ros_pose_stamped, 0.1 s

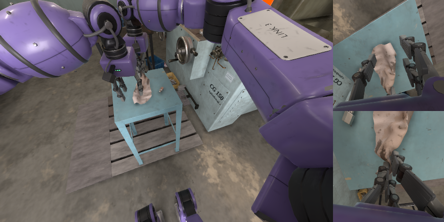R 737 -68 848, -9 3 -100, 35 94 -1, 0. L 578 3 870, 5 -3 -100, 27 96 -1, 60. Camera 210 -24 1200, 55 -19 -81, -33 -95 0
right_pose: {position: {x: 0.7370, y: -0.0682, z: 0.8479}, orientation: {x: -0.179, y: -0.983, z: -0.006, w: 0.047}}
right_gripper: {position: 0.0000}
left_pose: {position: {x: 0.5781, y: 0.0026, z: 0.8702}, orientation: {x: 0.136, y: 0.990, z: -0.010, w: 0.029}}
left_gripper: {position: 0.0600}

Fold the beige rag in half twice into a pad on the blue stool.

right_pose: {position: {x: 0.7369, y: -0.0683, z: 0.8479}, orientation: {x: -0.179, y: -0.983, z: -0.006, w: 0.047}}
right_gripper: {position: 0.0049}
left_pose: {position: {x: 0.5780, y: -0.0006, z: 0.8692}, orientation: {x: 0.158, y: 0.987, z: -0.006, w: 0.029}}
